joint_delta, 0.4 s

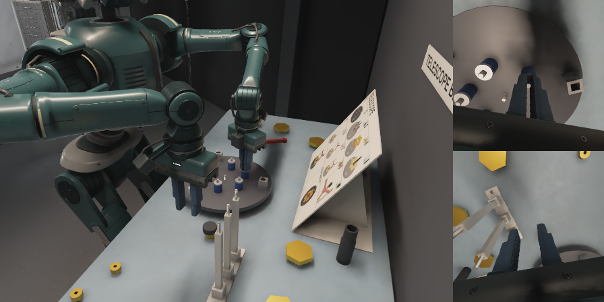R joints 115 70 -113 116 -83 87 -36, 396 -321 982, 1 -2 -100, -99 17 -1, 26. L joints 95 15 -110 98 -88 71 -38, 416 18 877, 1 1 -100, 87 -50 0, 7. Torso joints 385. Base. Camera 622 -753 1382, -28 82 -50, 94 33 1

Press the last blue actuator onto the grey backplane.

R499497500495501500498500 L486497491490490490496493 T499 B500500500
